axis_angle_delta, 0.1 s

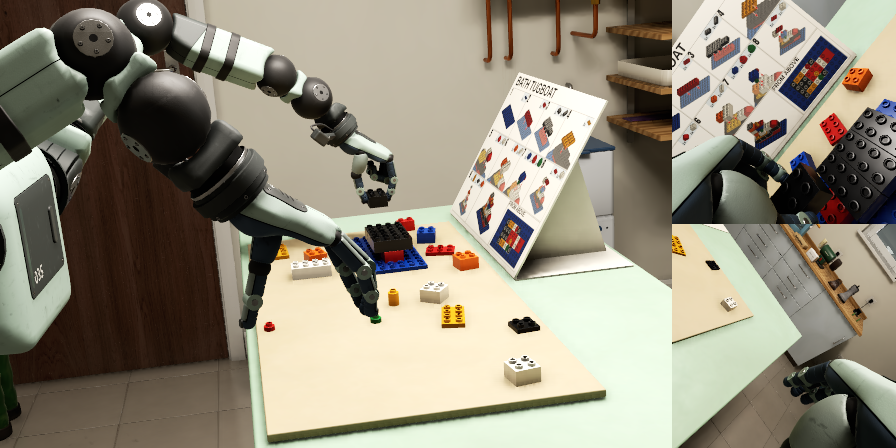R 463 -371 213, 0 0 -100, 98 21 0, 81, tips 13 -10 103, 18 89 104, 3 89 105, -11 90 102. L 568 438 105, 0 0 -100, -100 -8 0, 16, tips 14 -19 104, 13 -57 105, 5 -38 53, -8 -36 47. Base. Camera 496 -1109 490, 0 96 -27, 100 -2 -8

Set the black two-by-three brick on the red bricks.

right position: 0.0 0.0 0.0
left position: 0.3 1.2 -3.0; rotation: 0.17 -0.06 0.98 2.7; gripper: 0.1; thumb: 0.3 -1.9 -0.5; index: 0.2 1.8 -0.6; middle: 0.0 0.1 0.1; ring: 0.0 0.0 0.0
base: 0.0 0.0 0.0
